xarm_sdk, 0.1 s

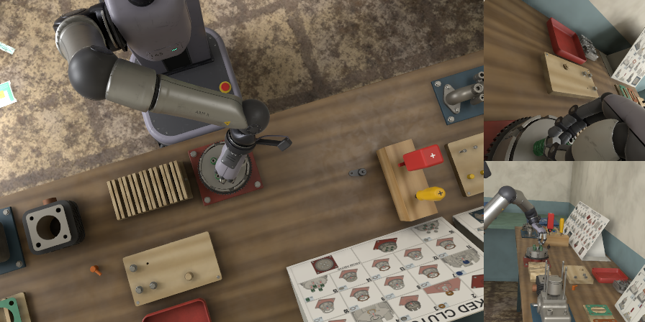R 456 72 119, 0 1 -100, 65 -76 -1, 6, tips 13 30 105, 20 47 105, 5 50 106, -8 37 47. Base. Camera 548 61 1122, -11 3 -99, 31 95 0
arm.set_servo_cartesian([456.0, 71.6, 119.3, -179.5, -0.5, 40.4])
arm.set_gripper_position(61)
arm.move_thumb(12.8, 30.3, 104.8)
arm.move_index(20.1, 47.4, 105.0)
arm.move_middle(5.1, 50.1, 105.6)
arm.move_ring(-8.2, 36.6, 46.6)
base.move(0.0, 0.0, 0.0)

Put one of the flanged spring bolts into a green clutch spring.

arm.set_servo_cartesian([455.5, 72.0, 117.8, -179.9, -0.1, 11.4])
arm.set_gripper_position(0)
arm.move_thumb(12.7, 35.3, 103.8)
arm.move_index(20.1, 46.4, 105.0)
arm.move_middle(5.1, 48.1, 104.6)
arm.move_ring(-8.2, 36.6, 46.5)
base.move(0.0, 0.1, 0.0)
